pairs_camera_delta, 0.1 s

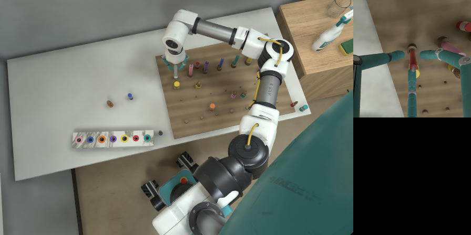R -5 -218 1219, 0 26 97, 88 46 -12, 30, tips 0 -22 200, 19 11 199, -19 11 199. Base. Camera 1212, 0 -26 -97

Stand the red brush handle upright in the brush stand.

position x=+0 y=+0 z=+0 grip=-9 thumb thumb_x=+0 thumb_y=+5 thumb_z=+0 index index_x=-4 index_y=-2 index_z=+1 middle middle_x=+4 middle_y=-2 middle_z=+1 | base forward=+0 left=+0 turn_left=+0.0
